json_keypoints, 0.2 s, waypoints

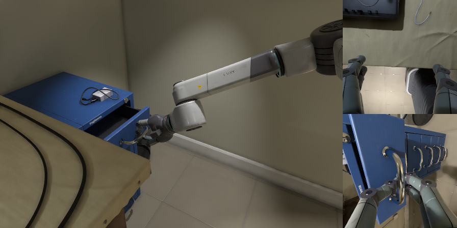R 751 -451 549, 79 -1 -62, -62 0 -79, 0, tips 0 -3 143, 12 2 145, -12 2 145. L 567 362 822, 0 0 -100, 0 -100 0, 126, tips 0 75 145, 12 -74 147, -12 -74 147. Camera 366 40 1043, 39 -74 -55, -87 -49 3
{"right": {"points": [656.3, -450.5, 622.6, 757.0, -451.2, 556.5, 744.6, -451.2, 540.8], "thumb": [0.0, -2.7, 142.6], "index": [11.5, 2.1, 145.2], "middle": [-11.5, 2.0, 145.4]}, "left": {"points": [567.0, 361.7, 942.3, 566.6, 288.7, 822.2, 566.7, 434.8, 822.3], "thumb": [0.0, 75.2, 145.4], "index": [11.5, -74.1, 146.5], "middle": [-11.5, -74.1, 146.5]}}

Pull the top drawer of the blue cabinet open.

{"right": {"points": [635.9, -448.9, 624.7, 736.5, -449.9, 558.5, 724.2, -449.8, 542.8], "thumb": [0.0, 15.0, 131.2], "index": [11.5, -14.5, 135.7], "middle": [-11.5, -15.2, 135.8]}, "left": {"points": [566.7, 362.2, 942.1, 566.6, 289.1, 822.1, 566.6, 435.2, 822.2]}}
